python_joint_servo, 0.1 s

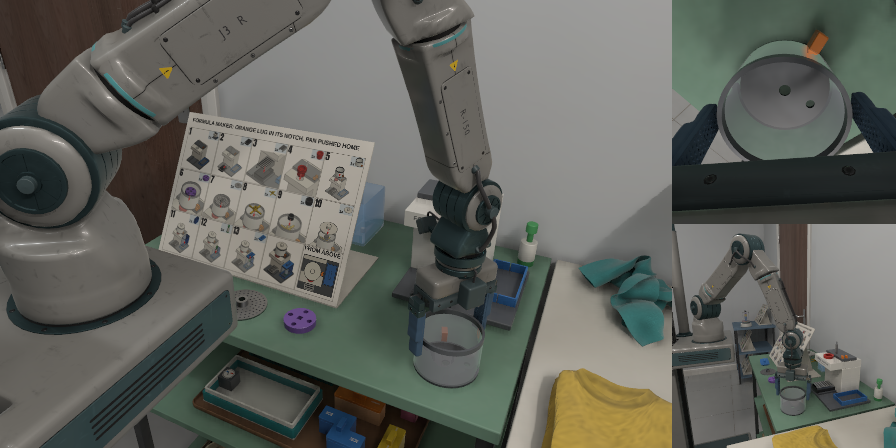R joints 57 51 10 109 -21 22 -87, 370 -357 60, -1 1 -100, 82 -57 -1, 110. Torso joints 615. Base. Camera -264 -489 582, 79 40 -47, 45 -89 0
arm.servo_j([0.994, 0.890, 0.172, 1.904, -0.358, 0.387, -1.511])
arm.gripper.move(0.110)
torso.move(0.615)
base.move(0.000, 0.000, 0.000)

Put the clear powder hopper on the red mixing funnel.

arm.gripper.move(0.105)
